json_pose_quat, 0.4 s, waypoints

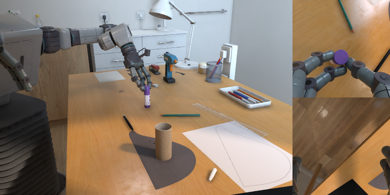R 597 -276 233, 0 0 -100, 0 100 0, 126, tips 0 -75 146, 12 74 147, -12 74 147. L 639 268 86, 51 -19 -84, -1 -98 22, 4, tips 0 14 145, 12 -18 146, -12 2 140. Camera 1086 -519 390, -46 81 -36, 88 48 -3
{"right": {"position": [0.597, -0.276, 0.233], "rotation": [0.000, -0.001, 1.000, 0.001], "gripper": 0.126, "thumb": [0.000, -0.075, 0.146], "index": [0.012, 0.074, 0.147], "middle": [-0.012, 0.074, 0.147]}, "left": {"position": [0.639, 0.268, 0.086], "rotation": [0.107, 0.958, 0.024, 0.264], "gripper": 0.004, "thumb": [0.000, 0.014, 0.145], "index": [0.012, -0.018, 0.146], "middle": [-0.012, 0.002, 0.140]}}

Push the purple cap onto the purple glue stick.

{"left": {"position": [0.639, 0.268, 0.082], "gripper": 0.000, "thumb": [0.000, -0.005, 0.137], "index": [0.012, 0.008, 0.134], "middle": [-0.012, 0.002, 0.139]}}
